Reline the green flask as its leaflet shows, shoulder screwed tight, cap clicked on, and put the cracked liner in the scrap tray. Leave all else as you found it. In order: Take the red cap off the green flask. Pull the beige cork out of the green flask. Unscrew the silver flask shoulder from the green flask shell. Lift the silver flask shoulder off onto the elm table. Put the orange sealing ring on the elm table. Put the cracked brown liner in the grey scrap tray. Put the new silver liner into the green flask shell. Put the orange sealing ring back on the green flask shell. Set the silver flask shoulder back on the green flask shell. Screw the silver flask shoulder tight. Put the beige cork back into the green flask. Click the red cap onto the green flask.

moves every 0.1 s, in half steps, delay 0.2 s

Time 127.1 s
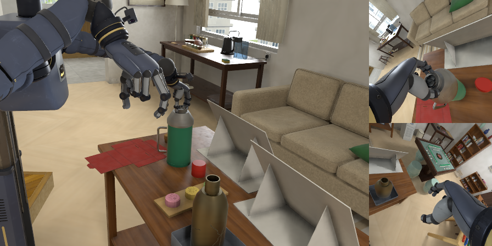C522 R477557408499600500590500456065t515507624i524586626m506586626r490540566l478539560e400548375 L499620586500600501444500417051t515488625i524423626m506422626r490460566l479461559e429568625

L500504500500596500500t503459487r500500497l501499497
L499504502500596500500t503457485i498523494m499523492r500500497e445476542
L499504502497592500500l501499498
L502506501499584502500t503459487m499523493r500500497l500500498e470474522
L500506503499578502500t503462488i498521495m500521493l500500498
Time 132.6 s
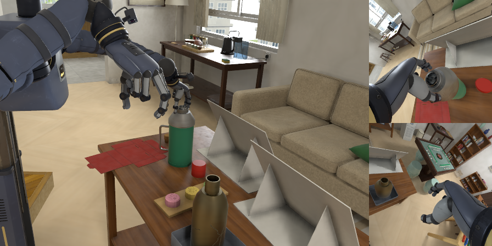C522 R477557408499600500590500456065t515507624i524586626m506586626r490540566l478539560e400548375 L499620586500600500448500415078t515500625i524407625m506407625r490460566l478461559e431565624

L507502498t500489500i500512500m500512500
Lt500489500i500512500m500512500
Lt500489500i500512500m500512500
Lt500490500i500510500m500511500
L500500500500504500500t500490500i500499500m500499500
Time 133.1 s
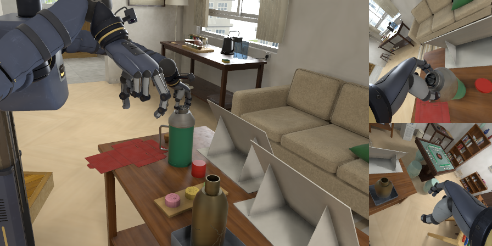C522 R477557408499600500590500456065t515507624i524586626m506586626r490540566l478539560e400548375 L500621586499600500447500415063t515493625i524415625m506415625r490460566l478461559e432565624

L498500499500524500500t500492499i499504499m500503499r500500499
L498502499500548500500t501476495i499513498m500512496r500500497l500500498
L499502502500572500500t503464489i498523495m499522493l501500497e455480546
L497502500498590499500t503462488r500500497
L497502500498598499500t504460487i498525495m500524493r500500497l501499497
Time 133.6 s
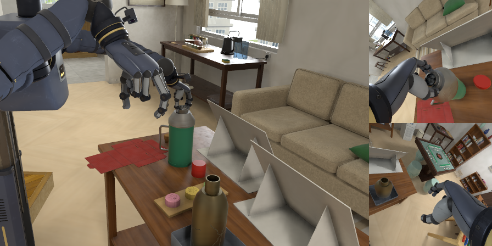C522 R477557408499600500590500456065t515507624i524586626m506586626r490540566l478539560e400548375 L500621586499600501433500426049t515484624i524421625m506421625r490460565l478461559e429564627

L498504499500596500500i498525494
L498504499500588500500m500523493r500500497l500500498e458476530
L496506499499582502500t503461487i497524495m499522493r500499497l500500498
L497506500499576502500t503463489i498522496m499520494l500500498e485478511
L499506502499572502500t503465490i498521496m500519495r500499497l500499498
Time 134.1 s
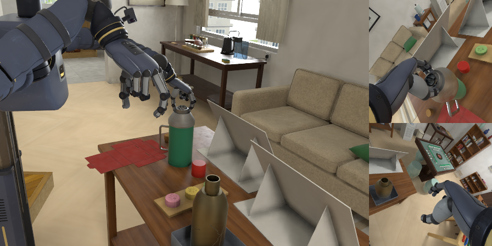C522 R477557408499600500590500456065t515507624i524586626m506586626r490540566l478539560e400548375 L500621586500600501400500502047t515484625i524422625m506423625r490460560l479460555e415558639

L499506502497568500500t503467491i498520496m500518495r500499498l500499498
L500506500499568502500t502468491i498519496m500517495
L498506499499568502500t502470492r500499499l500499499e523514486
L498506499499570502500t502471493i498518497m500516496r500499499
L497504500500580503500t503469492r500499499
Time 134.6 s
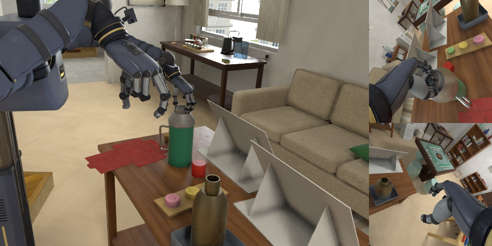C522 R477557408499600500590500456065t515507624i524586626m506586626r490540566l478539560e400548375 L500621586501600501424500565047t515484624i524422625m505423625r490458557l478459552e414556639

L497504500500590503500t503468491i498519496m500517495e555522458
L498504499499596502500
L498502499499598502500t503466491m501518495
L496502499500600503500i498520496e578500422
L496502499502598501500
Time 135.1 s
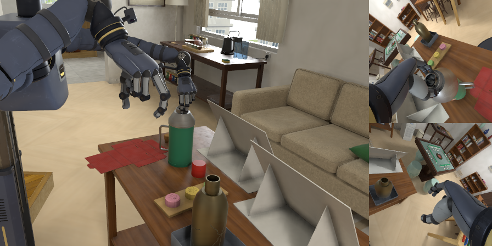C522 R477557408499600500590500456065t515507624i524586626m506586626r490540566l478539560e400548375 L500621586501600500490500600047t515485624i523422625m505423625r490457556l478458551e426561630

L498500499502586501500
L498498499503568503500t502470493i499517497m500515496
L497498500503540503500t501487498i499507499m500506498
L497498500502516501500t500501500i500499500m500499500
Lt500501500i499498500m500498500
